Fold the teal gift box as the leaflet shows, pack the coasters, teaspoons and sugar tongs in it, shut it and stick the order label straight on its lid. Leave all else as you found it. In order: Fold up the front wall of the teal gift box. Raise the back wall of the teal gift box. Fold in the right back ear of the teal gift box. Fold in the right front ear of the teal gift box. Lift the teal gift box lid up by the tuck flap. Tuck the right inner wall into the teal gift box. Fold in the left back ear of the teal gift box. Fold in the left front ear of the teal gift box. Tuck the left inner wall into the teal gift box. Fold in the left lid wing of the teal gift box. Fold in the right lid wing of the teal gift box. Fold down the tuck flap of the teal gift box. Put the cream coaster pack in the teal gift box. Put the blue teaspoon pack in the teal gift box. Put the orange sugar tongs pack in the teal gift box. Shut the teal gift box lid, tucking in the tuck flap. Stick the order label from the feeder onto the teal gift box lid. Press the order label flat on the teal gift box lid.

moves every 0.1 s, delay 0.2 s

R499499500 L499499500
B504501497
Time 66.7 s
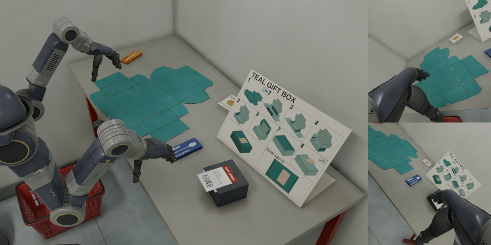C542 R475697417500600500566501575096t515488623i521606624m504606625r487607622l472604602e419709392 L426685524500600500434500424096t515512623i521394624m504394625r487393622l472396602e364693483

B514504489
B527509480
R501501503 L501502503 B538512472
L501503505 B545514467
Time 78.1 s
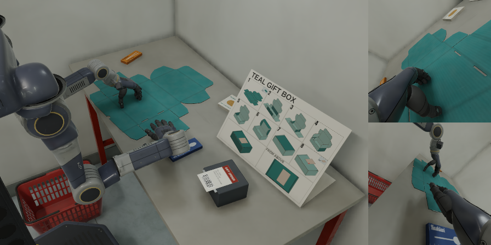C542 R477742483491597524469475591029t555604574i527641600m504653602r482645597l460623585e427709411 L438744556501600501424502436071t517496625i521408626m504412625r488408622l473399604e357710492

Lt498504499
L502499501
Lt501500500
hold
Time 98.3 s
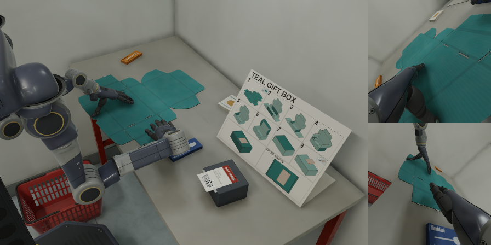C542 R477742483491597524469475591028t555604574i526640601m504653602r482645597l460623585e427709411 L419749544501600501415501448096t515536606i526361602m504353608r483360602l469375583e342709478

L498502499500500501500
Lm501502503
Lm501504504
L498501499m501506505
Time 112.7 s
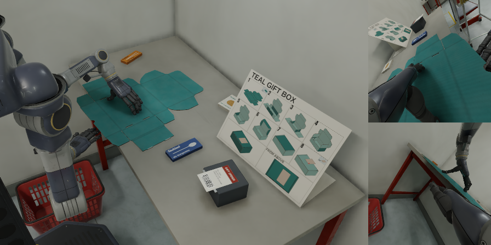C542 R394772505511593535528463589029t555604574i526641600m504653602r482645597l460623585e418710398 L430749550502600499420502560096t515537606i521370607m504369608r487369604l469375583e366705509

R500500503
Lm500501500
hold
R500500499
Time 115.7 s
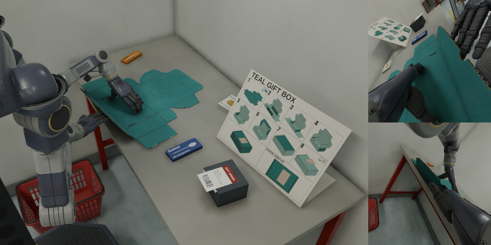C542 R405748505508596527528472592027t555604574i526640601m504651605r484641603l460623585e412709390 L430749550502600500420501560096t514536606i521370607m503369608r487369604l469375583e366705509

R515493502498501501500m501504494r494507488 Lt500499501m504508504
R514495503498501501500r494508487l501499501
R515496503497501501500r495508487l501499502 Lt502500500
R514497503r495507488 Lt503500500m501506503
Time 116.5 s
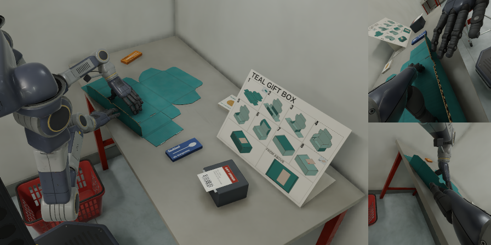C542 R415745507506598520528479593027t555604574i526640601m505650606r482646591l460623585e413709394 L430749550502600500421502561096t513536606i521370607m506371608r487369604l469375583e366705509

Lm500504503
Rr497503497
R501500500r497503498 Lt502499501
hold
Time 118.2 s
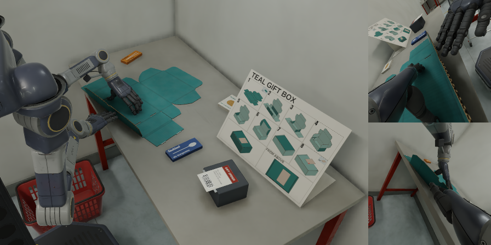C542 R412748504509596526530473591027t555604574i526641601m505650606r482645598l460623585e410708388 L430749550502600499421502561096t515536606i521370607m504370608r487369604l469375583e366705509

R496504498501500500500
R498502499501500500500
Rr500504495
Rr500504494
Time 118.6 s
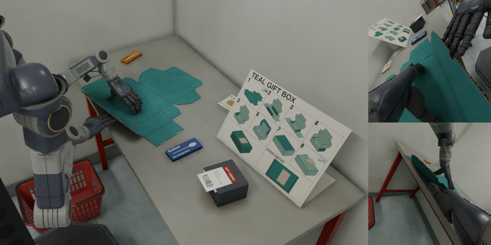C542 R410750504510595529531470590027t555604574i526641601m505650606r482642601l460623585e410708387 L430749550502600500421502561096t515536606i521370607m504370608r487369604l469375583e366705509

Rr500504494
Rr500504493
Rr500504492 Lt500498501
Rr500505491
R499499500r500505491
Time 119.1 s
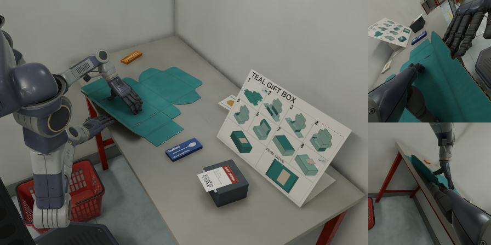C542 R410751504510595529531470590027t555604574i526641601m505650606r482643600l460623585e410708387 L430749550502600500421502561096t515536606i521370607m504370608r487369604l469375583e366705509

Rr499506490
Rr499504494
Rr500503496
Rr500502499
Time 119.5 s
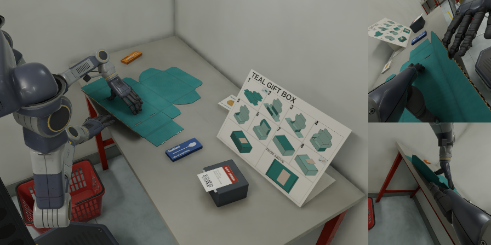C542 R409751504510595529531470590027t555604574i526641600m505650606r482647592l460623585e410708387 L430749550502600500421502561096t515536606i521370607m504370608r487369604l469375583e366705509

Lt501499501
R498501499r500501500
R496504498501500499500r500501500 Lm499503502
R494509496502500499500r500500501
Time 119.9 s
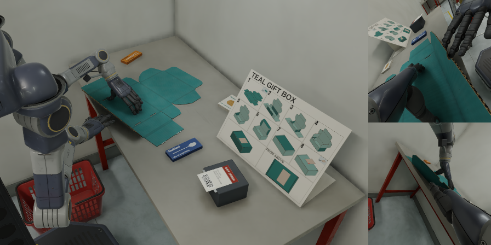C542 R409751504510595529531470590027t555604574i526641600m505650606r482647593l460623585e410708387 L430749550502600500421502561096t515536606i521370607m504370608r487369604l469375583e366705509

R492512495503500499500
R492513495503500499500r500498503
R493514496503500499500r500498504 L499502498
R495512497503500499500r500498503 L499499498
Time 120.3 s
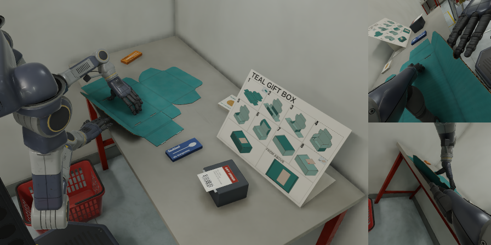C542 R407755502511594532530466589027t555604574i526641600m505650606r482647594l460623585e409707385 L430749550502600500421502561096t515536606i521370607m504370608r487369604l469375583e366705509

R496508497r500498502 L499496499
R498504498 L502494501m501503502
Rr500499500 L505494503500499500500t500501500m501500500
R499500499r500499500 L508497506t499501499m501498498
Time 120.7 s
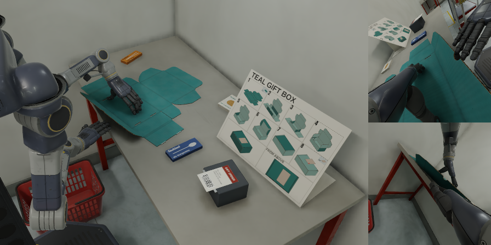C542 R405759502512593535530463588027t555604574i526641600m505650606r483642601l460623585e408707385 L430748550501600500421501561096t516535607i521370607m503372610r487369604l469375583e367705509

Rr500503496 L511499509500499500500m500497498
Rm500499500 L514499511500498500500
Rm500503496r500505494 L514499511
Rm500504495 L513499510500499500500
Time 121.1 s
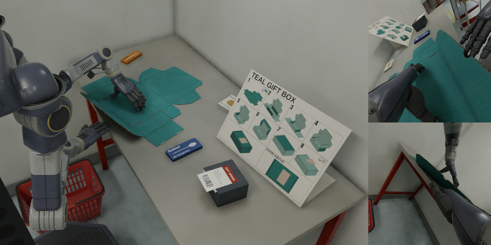C542 R405759502512593535530463588027t555604574i526641600m505649607r483641602l460623585e408707385 L435747554501600499419501559096t515536606i521370607m504370608r487369604l469375583e370703514

Rm500505493 L512499509500499499500
L511500509501499499500
Rr500499500 L511500508501499500500
Rm500499500r499503496 L507502505500499500500
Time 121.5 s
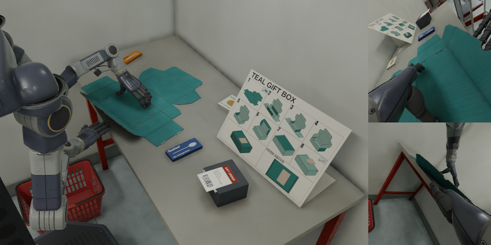C542 R405759502512593535530463588027t555604574i526641600m505651606r483642601l460623585e408707385 L440747559501600499419502558096t515536606i521370607m504370608r487369604l469375583e374699518

Rr499503496 L503504502
Rm500499500 L501506500
Rm500505493 L500506499501500500500
Rm499507492 L500505499
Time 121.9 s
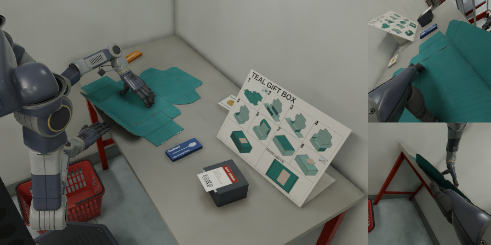C542 R405759502512593535530463588026t555604574i526641600m505648609r483642602l460623585e408707385 L443749561501600499418502557096t515537606i521370607m504369608r487369604l469375583e376698520

hold
Rm500504495
Rm500500499 Lt500499501
hold
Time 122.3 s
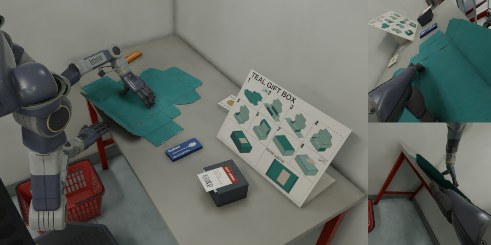C542 R405759502512593535530463588028t555604574i526641600m504653604r483642602l460623585e408707385 L443749561502600500418502557096t515537605i521370607m505369607r487369604l469375583e376698520

Rm500499500 Lm499501502
Rm500503495 L499505498t499499502
R501498500 L500506497m498502502
R502496501 L500508496
R503493503500501500500 L500509496
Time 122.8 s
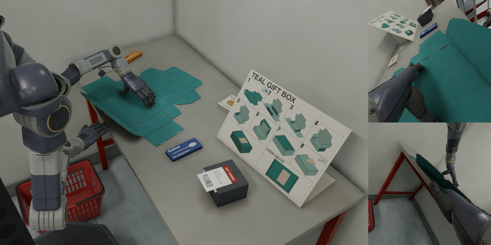C542 R405759502512593535530463588027t555604574i526641600m504650607r483642602l460623585e408707385 L443749561502600500418502557096t516537606i521370607m505369607r487369604l469375583e376698520

R504491504i500500499 L500510497t499498501
R506489505m500499500 Lm498503503
R507489505500501500500m500503496
R508489504499501501500i501504495 Lt498498502
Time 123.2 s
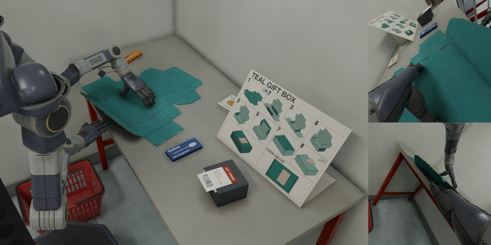C542 R407755503513593535531463588026t555604574i526639602m504649607r483642602l460623585e409707386 L443749561503600500418502557096t516537605i521370607m504369607r487369604l469375583e376698520

R508489503498500501500 Lt498497503
R510490502498499501500 Lm498503504
R511491502498499501500r499504495
R512491502498500501500i500503496r499505494
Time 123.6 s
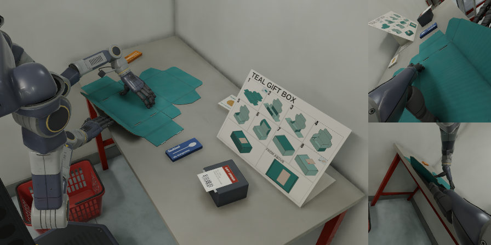C542 R409751504512594533531465588026t555604574i527640601m504650607r483641602l460623585e409707387 L443749561503600500418502557096t515537605i521370607m504369607r487369604l469375583e376698520

R512491502497500501500m500504495r498505493 L499510497t498497503m498504504
R512492502497499501500m500504494r498505492 Lm499505504
R513492502497499501500m500504495r497505492 Lt498496504
R514492502497500501500r497505491 Lm500506504
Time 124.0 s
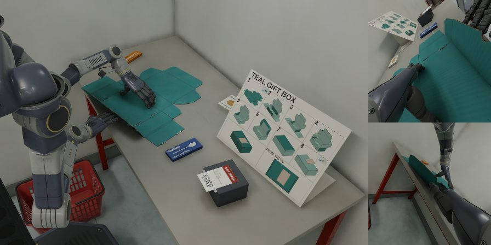C542 R414748505510595529531469590027t555604574i526641601m505650606r484641602l460623585e410708388 L443749561503600500418502557096t515537605i521370607m503368608r487369604l469375583e376698520

R514493502496500501500m499503495r496505491
R514494503495500502500m500500499r496504492 Lm501507504
R515494504494500502500m500499500r495505493 Lt499496504
R514494505493501503500m500499500r495504495 Lm502508504
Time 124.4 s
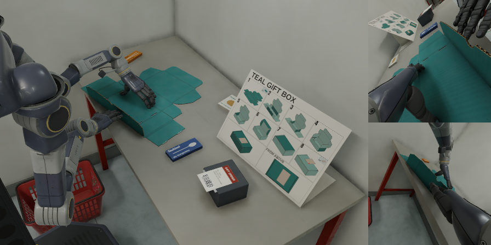C542 R419745505508597524530475592027t555604574i526641601m504651605r484643598l460623585e412709392 L443749560503600500418502557096t515537606i521370607m502367608r487369604l469375583e376698520

R513495506492501503500m500505494r495507491
R513496508491501503500m500506493r495503497
R513498509491501503500r495502498 Lm503509505
R511499507492501503500r495500500
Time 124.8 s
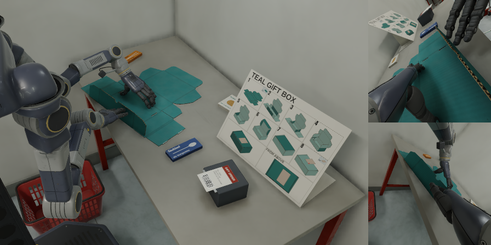C542 R423743507504599513530486594026t555604574i526641601m504649608r484646594l460623585e417710400 L444749560502600500418502557096t515537606i521370607m502368607r487369604l469375583e376698520

R508500505494501502500m499503495r497499501 Lm503510505
Rm498504494r502499503
hold
Rm497505493r504498504 Lm503511506
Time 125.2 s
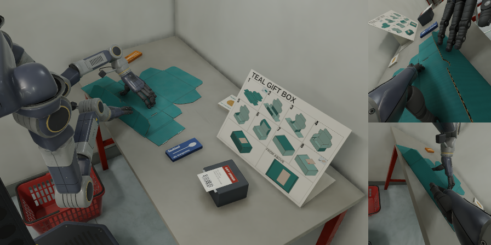C542 R427742510501600504530496595026t555604574i526641601m506650607r478647593l460623585e421710407 L444749561502600500418502557096t515537606i521370607m503368607r487369604l469375583e376698520

Rm497505492r502498503
Rm497505492
Rm496505491 Lm504512506
hold
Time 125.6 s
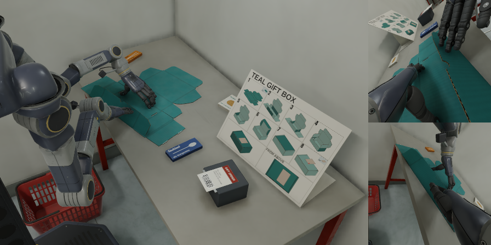C542 R427742510501600504530496595027t555604574i526641601m506651605r482645597l460623585e421710407 L444749561502600500418502556096t515537606i521370607m503368607r487369604l469375583e376698520

Rm497500497
Rm497501495 Lm504513506
Lt498495504
Rm497502497 Lm503513507
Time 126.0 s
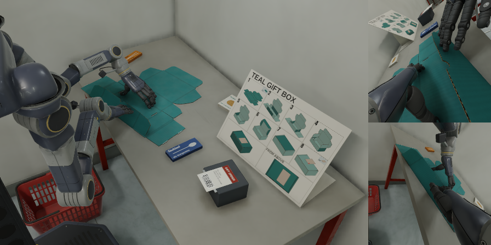C542 R427742510501600504530496595028t555604574i526641601m505653599r482645597l460623585e421710407 L444749561502600500417502556096t515537606i521370607m504368607r487369604l469375583e376698520

Lm503513507
Rm500501501
hold
Rm500500502 Lm503514507
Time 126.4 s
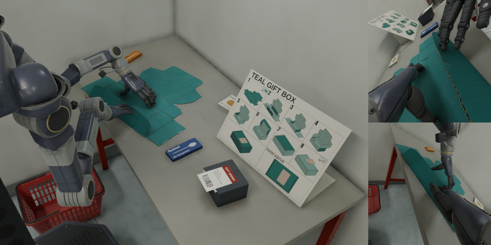C542 R427742510501600504531496595029t555604574i526641601m503655597r482645597l460623585e421710406 L444749561503600500417502556096t515537605i521370607m504369607r487369604l469375583e376698520

Rm500500502 Lt497495504
Rm501500502
hold
hold
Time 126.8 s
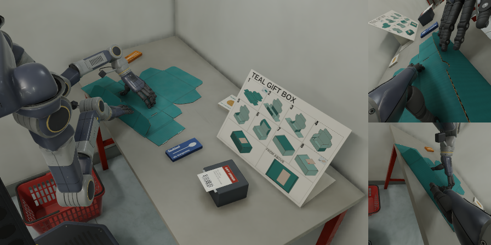C542 R427742510501600504531496595029t555604574i526641600m503655599r482645597l460623585e421710406 L444749561503600500417502556096t515537605i521370607m504369608r487369604l469375583e376698520

Rm501498503 Lm503514507
Rm501497503
Rm501497504 Lm502515507
Rm501497504
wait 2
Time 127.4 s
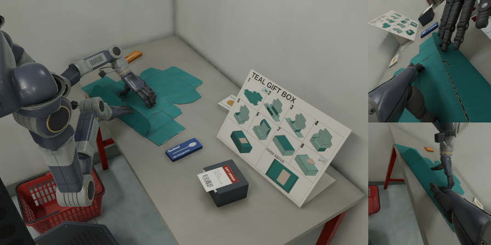C542 R427742510502600504531496595029t555604574i526641600m504655601r482645597l460623585e421710406 L444749561503600500417502556096t515537605i521370607m504369608r487369604l469375583e376698520

R499501498500500500500m500497503
R497500495502499500500
R495500490503499499500 Lm503516507
R494500487505499499500
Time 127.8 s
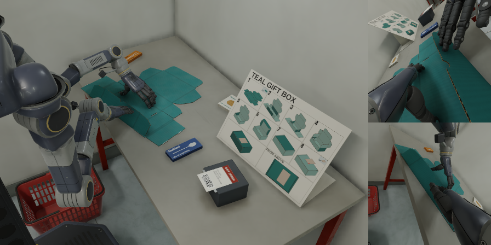C542 R426742509502600506530494595028t555604574i526641600m505653602r482645597l460623585e419710404 L444749561503600500417502556096t515537605i521370607m504369608r487369604l469375583e376698520

R493501486505499498500 Lm503516508
R492502487505499498500m499501499r499500500
R492504488505498499500 Lt498494504
R493506488504498499500
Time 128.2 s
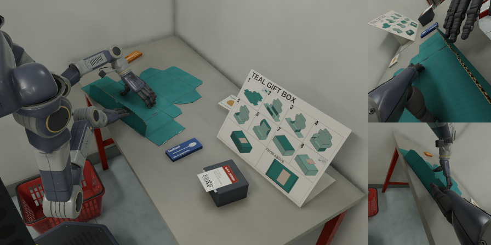C542 R423742503505599515528484595028t555604574i526641600m504652603r483645597l460623585e413709394 L444749561503600500417503556096t515537605i521370607m504369608r487369604l469375583e376698520

R494507488504498499500m500501499r498500500 L497510497500501503500
R494508488504498499500
R495507491503499499500 Lm502515507
R497505494502499500500r500499500
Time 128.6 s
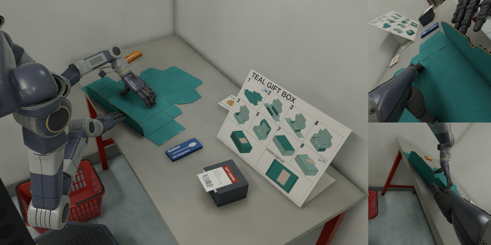C542 R421745498506598521525478594029t555604574i526641600m504654602r482645597l460623585e406707385 L444749560503600500417503556096t514537605i521370607m505370608r487369604l469375583e376698520

hold
R499501499r501500500 Lt499495504
hold
Lm501515506
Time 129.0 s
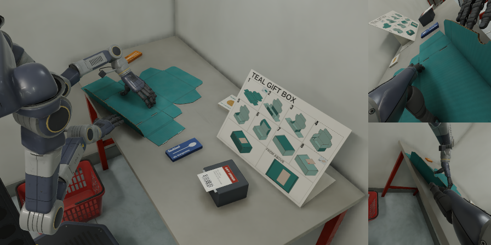C542 R420746497505597523524477594029t555604574i526641600m504654602r482645597l460623585e405706383 L444749560503600499417503556096t514537605i521370607m505370608r487369604l469375583e376698520

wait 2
R500501501 L496510498
Lt500495504
R500500501 Lm502514506
hold
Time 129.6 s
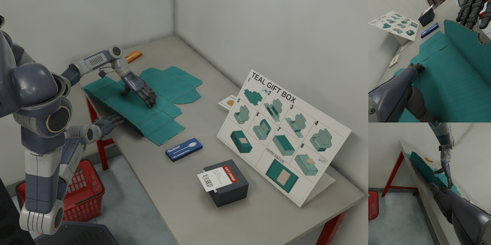C542 R420746497505597523524477594029t555604574i526641600m504654602r482645597l460623585e405706383 L444749560503600499417503556096t514537605i521370607m504370608r487369604l469375583e376698520

hold
R500500500
R499501501501500500500
R498501504501501499500 Lm502513507
R495501508502502499500
R493502511503503499500
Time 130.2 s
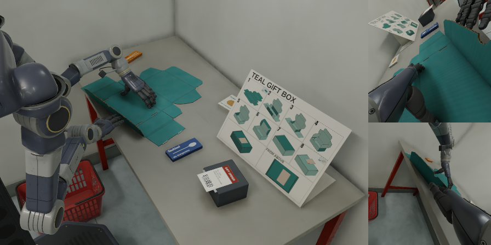C542 R420746497506597523524476594029t555604574i526641600m504654602r482645597l460623585e405706383 L444749560503600500417503556096t514537605i521370607m504370608r487369604l469375583e376698520

R492502513503504499500 Lt500495504
R494501513503504499500
R499500511
R507496507499500500500r500501499
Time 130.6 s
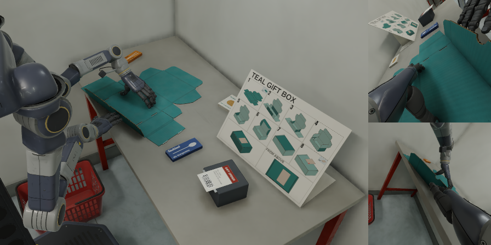C542 R417747503509596527529471591029t555604574i526641600m504654602r482644598l460623585e407707386 L444749560503600500417503556096t514537605i521370607m504370608r487369604l469375583e376698520

R513493505496499501500i500500499 Lt501495504
R516492505494499502500r499501498
R516493506493500503500i500500499
R516494507492500503500i501504495 Lm501513506
